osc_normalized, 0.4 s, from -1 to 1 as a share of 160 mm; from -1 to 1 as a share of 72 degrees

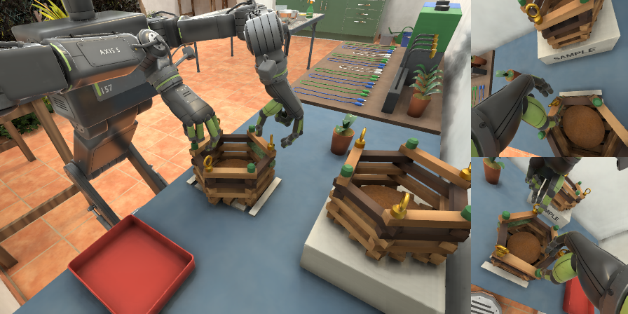R 409 -23 148, -1 0 -100, 100 1 -1, 34, tips 15 23 124, 24 71 126, 6 72 125, -10 40 66, -21 39 60. L 547 76 152, -31 -16 -94, -82 -44 35, 50, tips 15 -15 124, 24 -79 125, 6 -79 126, -10 -40 65, -22 -39 59. Base. Camera 758 -377 482, -46 64 -62, 83 56 -3

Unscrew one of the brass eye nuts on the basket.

[-0.001, 0.002, 0.000, 0.000, 0.000, 0.000, 0.24, 0.000, 0.000, 0.000, 0.000, 0.000, 0.000, 0.000, 0.000, 0.000, 0.000, 0.000, 0.000, 0.000, 0.000, 0.000, -0.001, -0.009, 0.003, -0.011, -0.002, -0.707, -0.04, 0.000, 0.000, 0.000, 0.000, 0.000, 0.000, 0.000, 0.000, 0.000, 0.000, 0.000, 0.000, 0.000, 0.000, 0.000, 0.000, 0.000, 0.000]
